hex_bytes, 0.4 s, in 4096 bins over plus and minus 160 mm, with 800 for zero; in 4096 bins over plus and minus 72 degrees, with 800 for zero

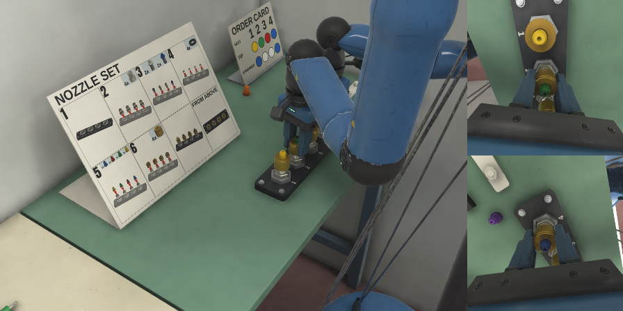R 222 748 1097, 0 100 0, 63 0 -77, 33. L 148 748 989, 0 100 0, -65 0 76, 32. Base. Camera 812, 0 62 79, 100 -1 0

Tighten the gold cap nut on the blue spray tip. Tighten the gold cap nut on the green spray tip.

7FF7FA802806800D53BE98057FD8037FD7FED51BDF800800800
